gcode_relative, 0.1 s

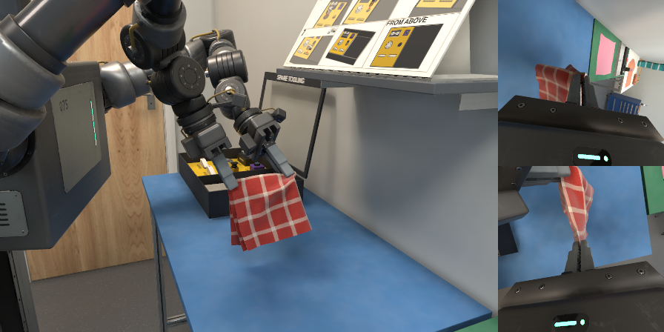R 409 -34 197, 43 0 -90, 24 -96 11, 3. L 528 5 199, 49 -58 -65, 6 -72 69, 5. Base. Camera 373 -690 434, 10 95 -30, 99 -11 1

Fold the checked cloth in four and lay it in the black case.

T1 G91 G1 X-1.9 Y1.7 Z10.8 A0.0 B-0.3 C0.1 S0.0
T2 G91 G1 X-1.7 Y2.1 Z10.6 A0.0 B0.0 C0.0 S4.6
